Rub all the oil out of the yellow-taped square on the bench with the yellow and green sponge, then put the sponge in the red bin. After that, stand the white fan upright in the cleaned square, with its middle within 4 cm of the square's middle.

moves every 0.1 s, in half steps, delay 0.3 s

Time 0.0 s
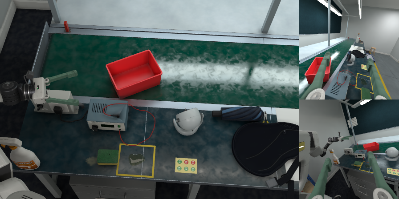C560 R491796315451507587587512548124e520810173 L425800445599507515515501401124e300832390

hold
L506508498500500504500
L513522495500502511500
L523540489499502520500
L533558481498504529497
L535566474498504533500
L531568471497504536496
L527568466497504536500
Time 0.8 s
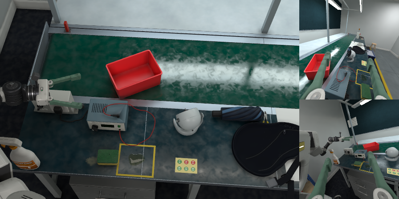C560 R491796315451507587587512548124e520810173 L429808442597520513513502401121e300826395

L524568463497504536496
L519562460498504533500
L515554462499504530500
L512550465498504529495e527436554
L507542469499504524500
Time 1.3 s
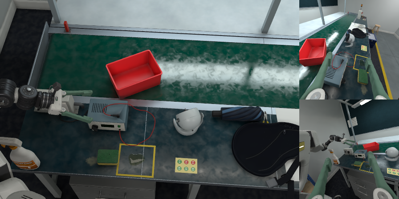C560 R491796315451507587587512548124e520810173 L436824434588547509509502400113e301813407

L504536473498504522500e537480535
L503534475497502520500e548510529
L504536473497502520495e563534525
L506542466499504524500e577544526
L506546461499504526493
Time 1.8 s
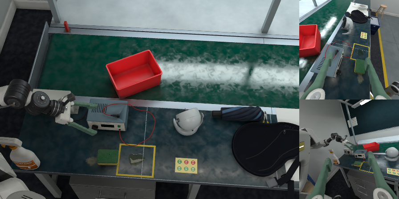C560 R491796315451507587587512548124e520810173 L439837425573568506505503400108e311801420

L506544461499504526500
L503538464499504524500e574498529
L502534467498504522500e560470532
L501536465498502522494e554454535
L500536466498502522500e559450531
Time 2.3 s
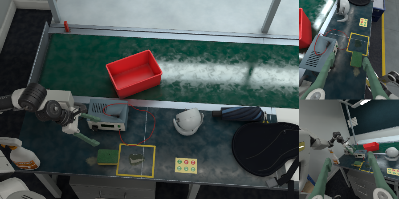C560 R491796315451507587587512548124e520810173 L440848416557582503501502400096e331808427

L499536464498504522500e558454527
L498534467498504522500e561458523
L497530471498502518500e556464517
L498522477499502513500e543474511
L499512486498502507497e526486505
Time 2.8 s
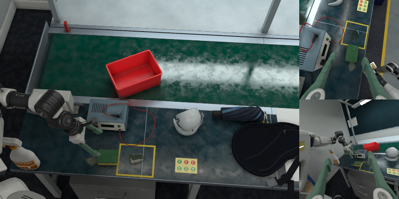C560 R491796315451507587587512548124e520810173 L440857406540592500499501400090e346796435

hold
hold
hold
hold
hold
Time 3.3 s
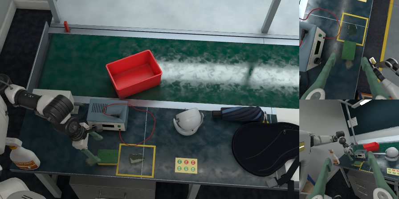C560 R491796315451507587587512548124e520810173 L440861403534594500498500400087e351793436

L506516500e504500499
L513532499e508500499
L519550499e513500499
L523560499500500500500e518498502
L522556500e518498502
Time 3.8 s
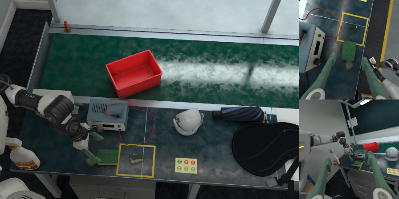C560 R491796315451507587587512548124e520810173 L441864403534594500498500400087e352793436

L517546500e513506499
L515540500e509518496
L513538499
L513534499
L511528500
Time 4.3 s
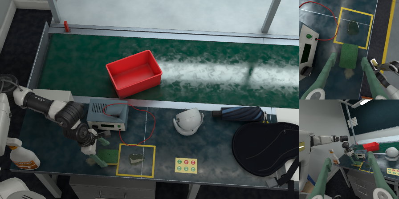C560 R491796315451507587587512548124e520810173 L447878403534594499498500400087e357794436

L506516500
hold
hold
L499500498500500500460
L500500500500500500460
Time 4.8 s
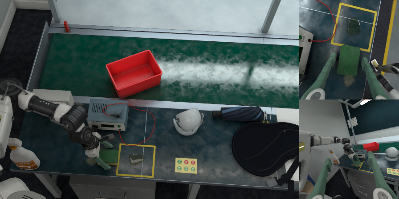C560 R491796315451507587587512548124e520810173 L449883403534594499498500400087e358798435

L500500500500500500460
hold
L500500500500500500461
hold
hold
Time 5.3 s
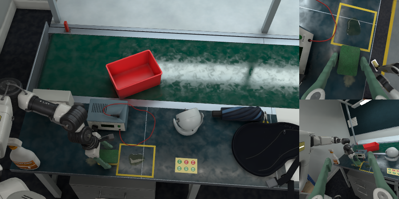C560 R491796315451507587587512548124e520810173 L449883403534594499498500400065e358798435

hold
hold
hold
L504482499500500500497
L512462497
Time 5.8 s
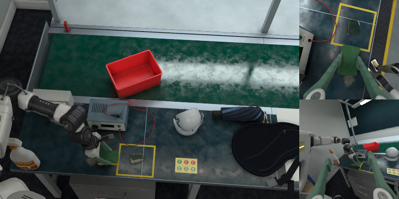C560 R491796315451507587587512548124e520810173 L449883403534594499498500400042e358798435

L530454495
L550460491
L573482489
L583504487
L571512489
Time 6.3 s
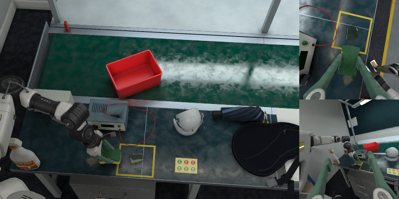C560 R491796315451507587587512548124e520810173 L453876402535594499498500400042e362795436

L548510492
L524504495
hold
hold
hold
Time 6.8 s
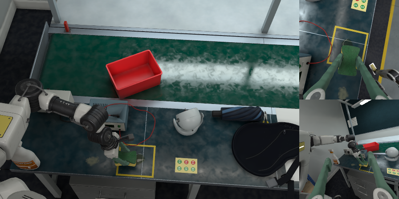C560 R491796315451507587587512548124e520810173 L470876400534594499498500400042e380797434

hold
hold
L500518500
L500536500
L506542500
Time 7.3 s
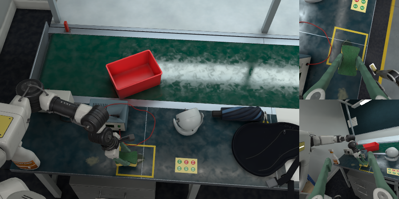C560 R491796315451507587587512548124e520810173 L470876400534594499498500400042e381797433

L517534500e512512493
L535520497
L556508495
L569506495
L571506496
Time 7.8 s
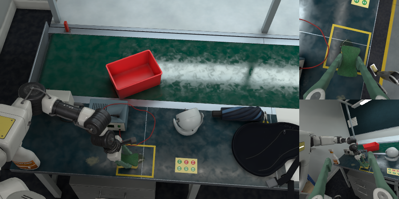C560 R490796315451507587587512548124e520810173 L474884400534594500498500400042e383800432

L562504506
L547504516
L518508523
L487510527
L459512522
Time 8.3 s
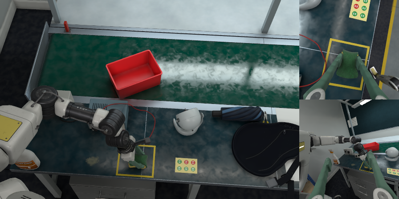C560 R490796314451507587587512548124e520810173 L488884400534594499497500400042e395800428

L444512516
L437508510
L439504504
L455504496
L480506486
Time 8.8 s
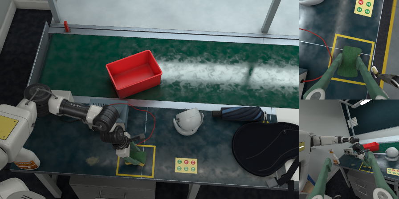C560 R491796315451507587587512548124e520810173 L478884404535594499497500400042e384800431

L516506485
L544504487
L562502489
L570502492
L562504495
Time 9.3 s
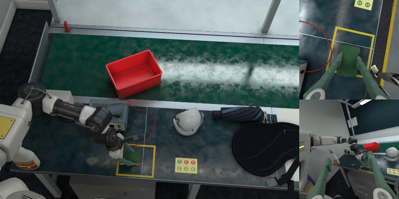C560 R490796315451507587587512548124e520810173 L476885402534594500498501400042e384801431

L550504496
L531502497
hold
L508504499
hold
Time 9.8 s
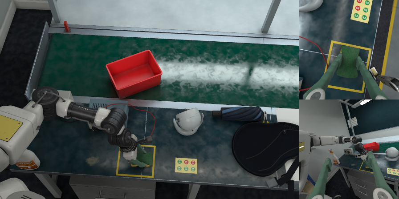C560 R490796315451507587587512548124e520810173 L489884401534594500498500400042e396801427

L504502500
L503484507500498500500
L500462517499496498500
L497432531501494497500
L491410542502494499500e487432522
